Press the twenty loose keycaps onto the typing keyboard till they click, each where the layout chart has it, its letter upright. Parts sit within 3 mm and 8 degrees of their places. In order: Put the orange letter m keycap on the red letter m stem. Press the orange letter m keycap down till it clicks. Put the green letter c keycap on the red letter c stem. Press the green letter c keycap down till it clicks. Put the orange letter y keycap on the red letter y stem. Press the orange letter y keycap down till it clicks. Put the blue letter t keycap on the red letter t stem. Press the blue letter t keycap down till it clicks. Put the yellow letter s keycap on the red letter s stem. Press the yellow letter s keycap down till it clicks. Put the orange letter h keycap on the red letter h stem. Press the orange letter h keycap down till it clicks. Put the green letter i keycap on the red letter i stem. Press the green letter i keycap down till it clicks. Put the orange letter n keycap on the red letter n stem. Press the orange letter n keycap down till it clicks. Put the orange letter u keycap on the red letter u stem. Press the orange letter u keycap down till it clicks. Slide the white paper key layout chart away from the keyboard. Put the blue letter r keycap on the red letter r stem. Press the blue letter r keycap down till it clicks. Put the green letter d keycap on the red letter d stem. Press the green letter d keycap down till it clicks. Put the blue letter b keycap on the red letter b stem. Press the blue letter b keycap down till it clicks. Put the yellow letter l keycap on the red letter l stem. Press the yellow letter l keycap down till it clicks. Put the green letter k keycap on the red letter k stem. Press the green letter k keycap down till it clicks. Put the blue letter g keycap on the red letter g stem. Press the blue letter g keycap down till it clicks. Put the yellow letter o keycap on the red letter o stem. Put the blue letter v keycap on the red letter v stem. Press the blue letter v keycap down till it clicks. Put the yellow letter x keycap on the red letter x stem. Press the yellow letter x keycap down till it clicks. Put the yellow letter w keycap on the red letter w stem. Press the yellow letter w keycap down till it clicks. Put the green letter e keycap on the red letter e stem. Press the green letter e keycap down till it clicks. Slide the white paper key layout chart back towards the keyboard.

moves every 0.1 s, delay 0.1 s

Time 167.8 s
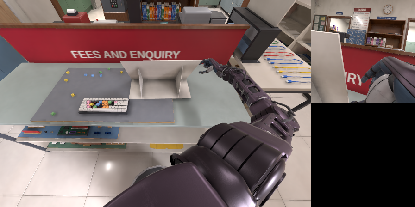C554 R570613394436566540502449586025t512513604i512565605m505536562r492533555l482533550e596588291 E466554

R499487501500504498500
R500488502501510496500t500505500i500495500
R501492503501514494500t500504500i500496500
R501496502501514494500t501504499i501495499
R500499502501513495500t501515497i502485496m500500499r500501498l500500498
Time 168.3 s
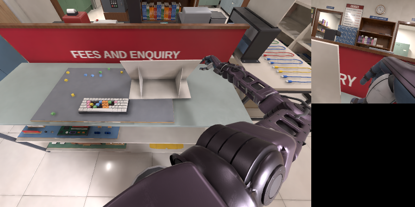C554 R571608395450570551513448584015t513520604i513558605m505536562r492533555l482533550e601577289 E466554

R501501501500513496500t500504499i500495499m500500501r500501500l500501500
R502503498499513496500t500510498i501490498m500500499r500500499l500500499e502476507
R506506492499516495500t499493502i499508502m500500501r500500501l500500501e502486501
R512508484498518493500e505497490
R518509469497516494500e510508473
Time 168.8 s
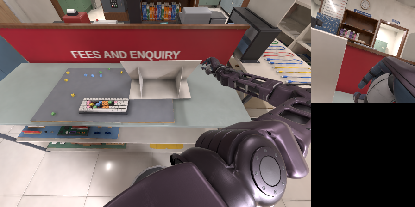C554 R576611393472574561532447579009t512524604i513555605m505536562r492534555l482533550e603567289 E466554

R521508457496510496500e513516456
R518507449496503497500e511521445
R511507446496498498500e507522440
R503507451496494498500e501521446
R498506457496491498500e497517452
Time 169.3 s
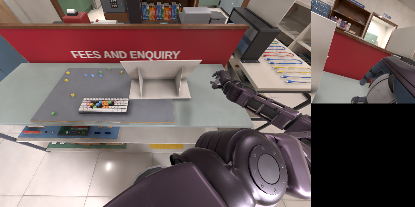C554 R583616367480580556533452581014t512521605i513558605m505536562r492534555l482533550e607577262 E466554

R494505463497490498500e495513460
R491505467498490498500e494510466
R489506471498491498500e494507472
R487506473497491498500e493507475
R485507473497490498500e493506475
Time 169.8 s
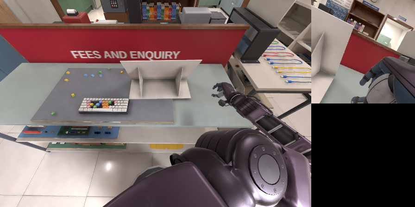C554 R579619349475584548517455588014t512520605i513558605m505536562r492534555l482533550e604583243 E466554

R482507472497489498500e492505478
R475509471497488498500e492504480
R469510471497487499500e492504482
R472509478497489499500e494505488
R481506487498493500500e495505494
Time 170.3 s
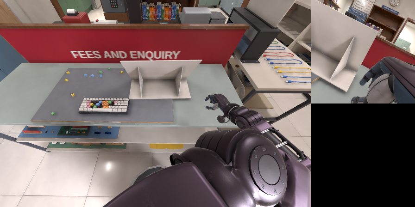C554 R566624334468587538497459591014t512520605i513558605m505536562r492534555l482533550e599587232 E466554

R489503495e498502499
R495501499499499500500e501499501
Re502498502
hold
hold
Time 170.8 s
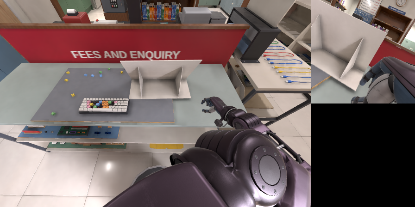C554 R564625332467587536495461592014t512520605i513558605m505536562r492534555l482533550e598587232 E466554

hold
R499501501
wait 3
B502501501
R499500501 B507504502
B514509504
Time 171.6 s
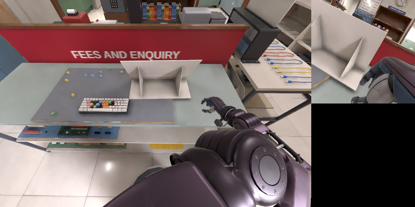C554 R563625332467587536495460592014t512520605i513558605m505536562r492534555l482533550e597588233 E466554

B522515507
B530520509
B537524511
B541527513
R499500500 B547531515
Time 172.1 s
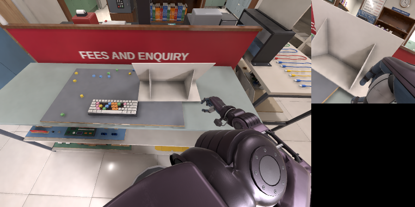C554 R563625333467587536495460592014t512520605i513558605m505536562r492534555l482533550e595588234 E466554

B551533516
B554535517
B556538518
B558539518
B558538518
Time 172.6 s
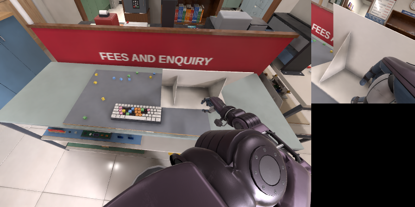C554 R563625332467587536495461592014t512520605i513558605m505536562r492534555l482533550e594588234 E466554

B557538518
B556538518
B553535517
B549532516
B545529514
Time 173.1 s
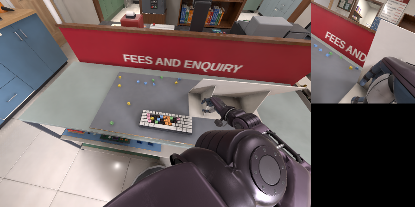C554 R564625332467587536495461592014t512520605i513558605m505536562r492534555l482533550e596587234 E466554

B539526512
B533522510
B526517508
B520512506
B512508504
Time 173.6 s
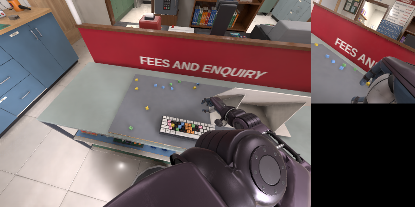C554 R564625332467587536495461592014t512520605i513558605m505536562r492534555l482533550e598587233 E466554

hold
hold
hold
hold
hold
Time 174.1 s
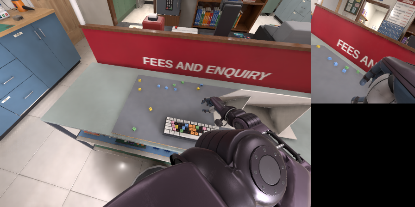C554 R564625333467587536495460592014t512520605i513558605m505536562r492534555l482533550e598587232 E466554

hold
hold
hold
E490500
E465500
E431500
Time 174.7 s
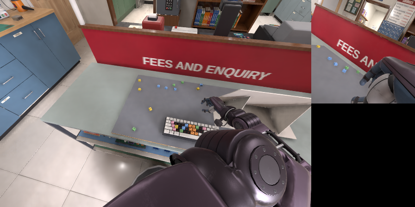C554 R562625334466587535493461592014t512520605i513558605m505536562r492534555l482533550e598587234 E465554

E402500
E386500
E389501
E411501
E445500
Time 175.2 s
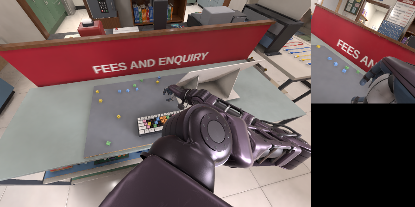C554 R504625350453587514448461576014t512520605i513558605m505536562r492534555l482533550e585587281 E435554

hold
hold
hold
hold
hold
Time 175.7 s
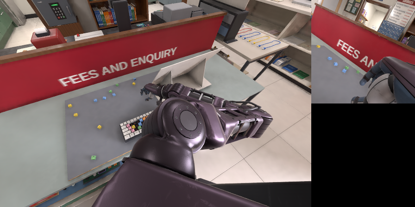C554 R488625349452587507438461568014t512520605i513558605m505536562r492534555l482533550e577587292 E428554

hold
R497493500e498503500
R494487502500500499500e495509501
R485488506500499496500e487519509
R475495511500499494500e477527521
R462506518499499491500e466527538
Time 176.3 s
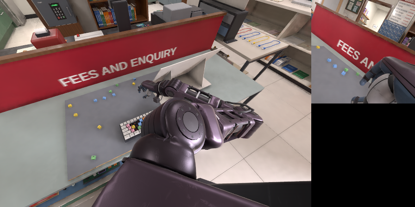C554 R482621352456590506436464568014t512520605i513558605m505536562r492534555l482533550e572595296 E428554

R452515523498500488500
R449519525499501487500
R451518523499501487500
R454516521499502488500
R459515520499502490500
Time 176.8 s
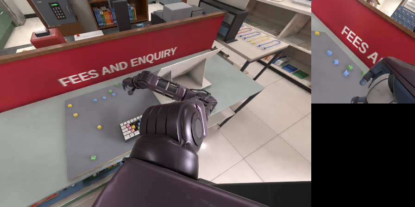C554 R458631364477597503431481569014t512520605i513558605m505536562r492534555l482533550e546602322 E428554

R462514518499502491500
R466513516499503491500
R468513515499503492500
R470514514499503493500
R472517513499503493500
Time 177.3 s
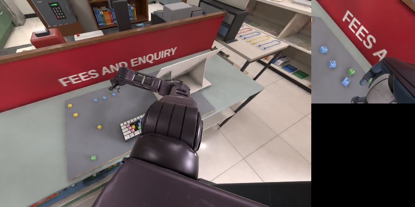C554 R440638374493600501432494573014t512520605i513558605m505536562r492534555l482533550e523601333 E428554

R475518511499502494500
R482517506499501496500
R490515502500501498500
R496509500
hold
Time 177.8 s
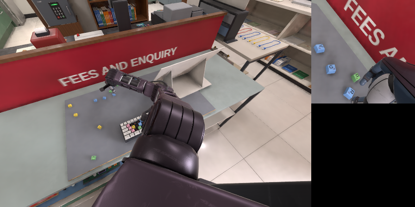C554 R432646378500600500434500575014t512520605i513558605m505536562r492534555l482533550e510603333 E428554

hold
R500500498
hold
R499504499
R498512500
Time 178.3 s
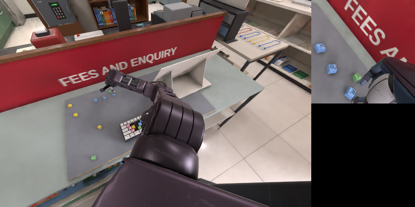C554 R432647378500600500434500575014t512520605i513558605m505536562r492534555l482533550e510604332 E428554

R498517501500499500500
R498516501
R499511500
R499505499
hold
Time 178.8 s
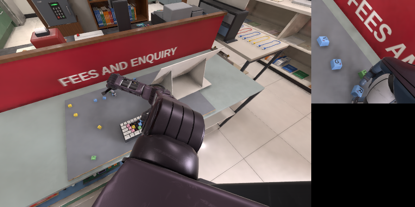C554 R431654378500600500433500575014t512520605i513558605m505536562r492534555l482533550e507606331 E428554

R500499499
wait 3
R501499499
hold
R501499499
hold
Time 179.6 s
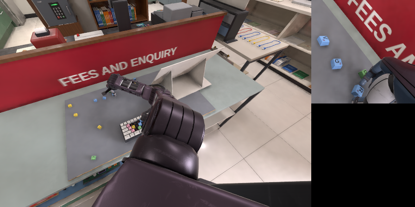C554 R432653378500600500433500575014t512520605i513558605m505536562r492534555l482533550e508606331 E428554

hold
R500499499t501507500i500496500
hold
Rt500507500i500496500
Rt500506499i500496500
Rt499505499i500496500
Rt500502499i500498499
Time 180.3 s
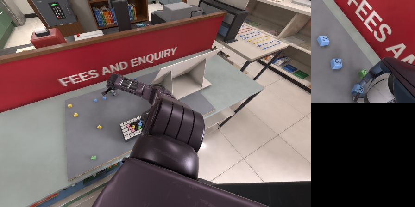C554 R432653378500600500433500575004t513528605i513554606m505536562r492534555l482533550e508605331 E428554

Rt501506498i501494498m500500498r500500499l500500499
Rt501507498i501493498m500500497r500500497l501500498
R500498499t501508498
R501489498500499500500m500500497l501500498
R504478495499497500500m500500497r500500498l500500498
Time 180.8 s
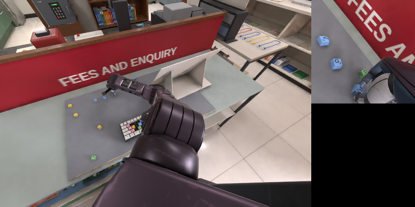C554 R432653378500600500433500575003t513529604i513553605m505536560r492534553l483533548e509605331 E428554

R511471487499492500500r500500498l500500498
R518469479500486500500i501493498m500500497r500500498l500500498
R524476472500481500500
R526486468500479500500t500506498r500501498l500501498
R526493467499479500500
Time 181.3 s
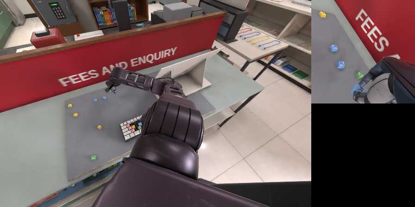C554 R440640368500600500418500557003t513529604i513553605m505536555r492534550l482533545e526596336 E428554

R525496468499479500500m500501499
R525498469499479500500
R526499468500479500500
R529500465500477500500
R531500463499475500500
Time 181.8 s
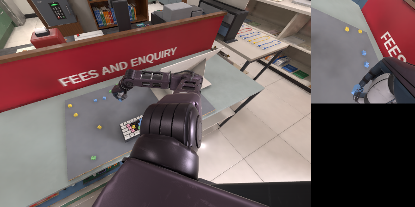C554 R454638351499600501402499522003t512529604i513553605m506537554r492535549l482534544e544588333 E428554

R534500459499472499500
R537500456500470499500e531493482
R536501457500471500500e528507474
R533503461499474500500e523516470
R524508471499480500500e515513477
